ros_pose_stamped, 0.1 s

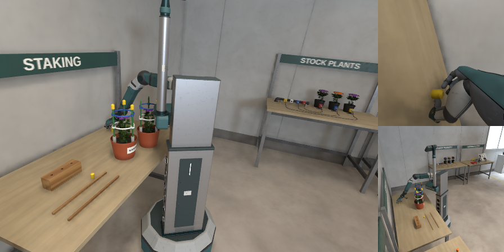R 522 511 734, 41 -9 -91, 21 98 -1, 18, tips 17 24 106, 17 71 107, 6 43 74. Base. Camera -1141 284 1461, 90 -23 -38, -21 -97 9
pose: {position: {x: 0.5221, y: 0.5108, z: 0.7345}, orientation: {x: 0.102, y: 0.971, z: -0.026, w: 0.214}}
gripper: {position: 0.0183}
thumb: {thumb_x: 0.0174, thumb_y: 0.0236, thumb_z: 0.1063}
index: {index_x: 0.0169, index_y: 0.0705, index_z: 0.1074}
middle: {middle_x: 0.0064, middle_y: 0.0434, middle_z: 0.0738}
base: {forward: 0.0000, left: 0.0000, turn_left: 0.000}

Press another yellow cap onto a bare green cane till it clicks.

pose: {position: {x: 0.5264, y: 0.5102, z: 0.7253}, orientation: {x: 0.105, y: 0.970, z: -0.023, w: 0.217}}
thumb: {thumb_x: 0.0174, thumb_y: 0.0237, thumb_z: 0.1063}
index: {index_x: 0.0167, index_y: 0.0709, index_z: 0.1073}
middle: {middle_x: 0.0065, middle_y: 0.0432, middle_z: 0.0737}
base: {forward: 0.0002, left: 0.0000, turn_left: 0.001}
